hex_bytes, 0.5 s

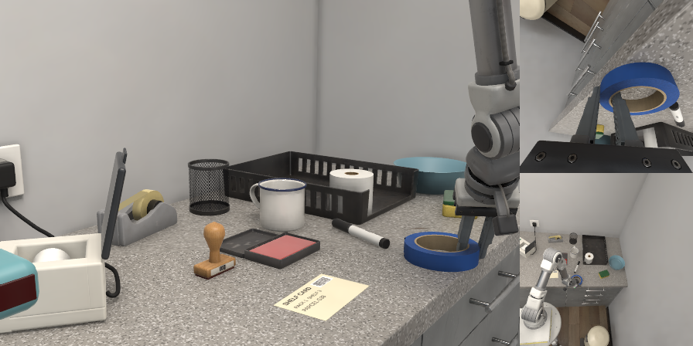R 328 317 857, 8 85 52, -99 0 15, 18. Camera 333, 0 22 98, 100 0 0

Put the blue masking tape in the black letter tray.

703840749800800800DEC
